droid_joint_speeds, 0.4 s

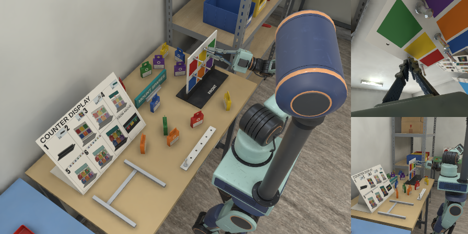R joints 106 80 44 91 53 75 -29, 410 -374 1055, 87 41 25, 1 50 -87, 7. Torso joints 416. Base. Camera -75 672 2018, 34 -52 -79, -84 -55 0

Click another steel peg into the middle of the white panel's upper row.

[-0.05, 0.05, 0.01, -0.03, 0.05, 0.00, 0.06, 1.00, 0.000, 0.000, 0.000, 0.000]
